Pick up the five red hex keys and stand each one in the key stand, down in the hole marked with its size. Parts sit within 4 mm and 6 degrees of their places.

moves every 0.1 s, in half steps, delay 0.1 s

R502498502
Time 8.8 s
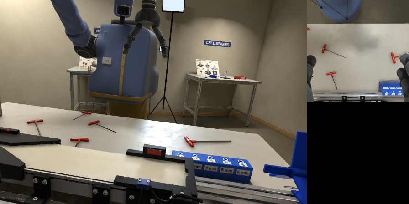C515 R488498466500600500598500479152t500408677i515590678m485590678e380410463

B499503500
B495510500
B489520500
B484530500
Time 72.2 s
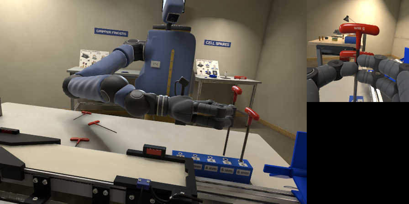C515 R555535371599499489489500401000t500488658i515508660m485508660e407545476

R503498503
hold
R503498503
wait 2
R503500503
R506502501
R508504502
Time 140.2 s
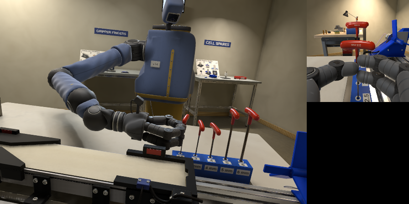C515 R524552375599503489489509401000t500490659i515508660m485509660e384540487

hold
R502500500
hold
R502502502
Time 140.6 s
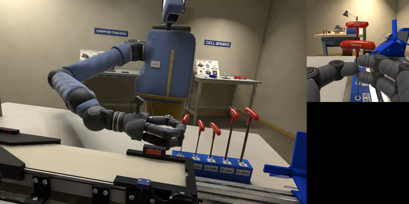C515 R524552374599503489489509401000t500490659i515508660m485508660e384540487

R503502503
R503504503
R502504500
hold
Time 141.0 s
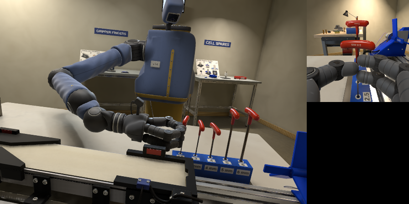C515 R524554375599503489489508401000t500490659i515508660m485508659e385540487

R502500502
hold
hold
R504500501
R504502501
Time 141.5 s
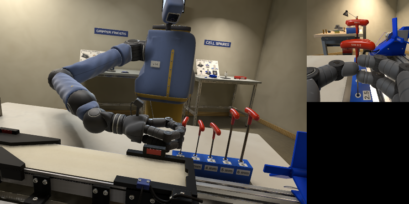C515 R524554375599503489489508401000t500490659i515508660m485508659e385541487

R504506501
R502508502
R502510502
R500512500
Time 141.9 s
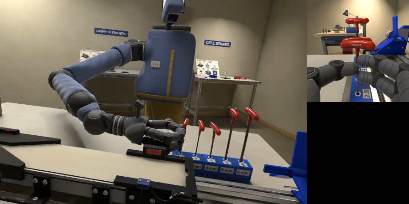C515 R524556375599503489489508401000t500490659i515508660m485508659e385541487

R502512500
R502512500
R502512500
R502512502
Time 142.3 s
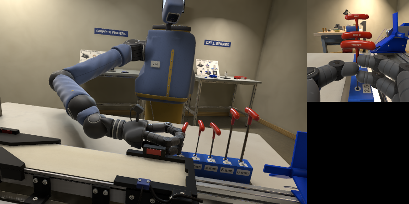C515 R524559374599503489489509401000t500490659i515508660m485508659e386543487

R503510503
R503508503
R504504501
R504504501
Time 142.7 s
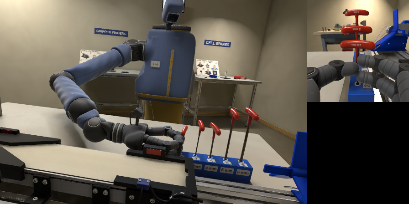C515 R524561375599503489489508401000t500490659i515508660m485508659e386544487

R504502501
hold
hold
R504498501500506500500
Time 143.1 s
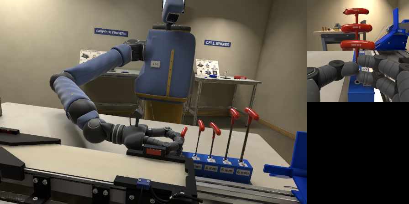C515 R524562375599503489489508401000t500490658i515508660m485508659e386544487

R505498503500512500500
R503498503500516500500e484518519
R503498503500518500500
R505496503500518500500
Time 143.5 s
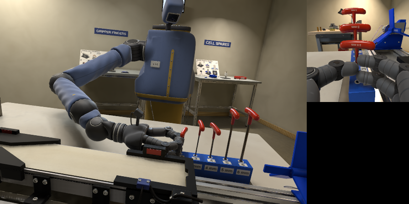C515 R524562374598503482481508402000t500490658i515508660m485508659e384547490

R503496503500518500500
hold
R504496501500504500500
hold
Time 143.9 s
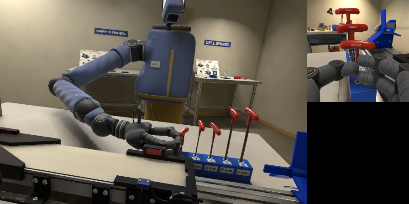C515 R524562374596504471470508405000t500490658i515508660m485508659e381550494

hold
R506498501500508500500t500502498m500499500
R505498503500516500500t500501499
R503496503500520500500t500499500i500501500m500501500
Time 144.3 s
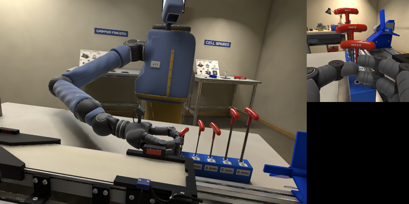C515 R524562374595504468468509406000t500490658i515508660m485508659e380551495

R504496501500522500500t500498500i500503500m500502500
R506498501500522500500t500496500i500504500m500504500
R505498503500520500500t500495500i500505500m500505500
R506498501498516500500t500488500i500513500m500513500
